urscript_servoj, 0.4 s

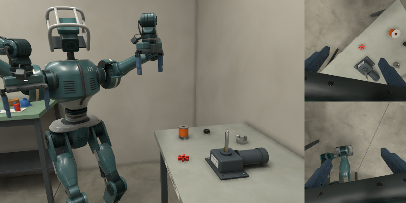R joints -23 131 32 105 127 -83 32, 409 -309 323, 0 0 -100, 0 -100 0, 110. L joints 116 28 -83 71 -73 115 -132, 497 172 419, 0 0 -100, 0 100 0, 110. Torso joints 393. Base. Camera 1242 -450 523, -74 62 -25, 65 76 -3
servoj([-0.3995, 2.2877, 0.5565, 1.8357, 2.2123, -1.4476, 0.5659]) # right
rq_move(0) # right
servoj([2.0278, 0.4938, -1.4510, 1.2368, -1.2750, 2.0083, -2.3057]) # left
rq_move(0) # left
set_torso([0.393])
set_base([0.000, 0.000, 0.0000])

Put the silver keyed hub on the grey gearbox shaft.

servoj([-0.4009, 2.2889, 0.5572, 1.8349, 2.2129, -1.4469, 0.5661]) # right
servoj([2.0273, 0.4934, -1.4516, 1.2347, -1.2754, 2.0089, -2.3077]) # left
set_base([0.095, -0.052, 0.1628])
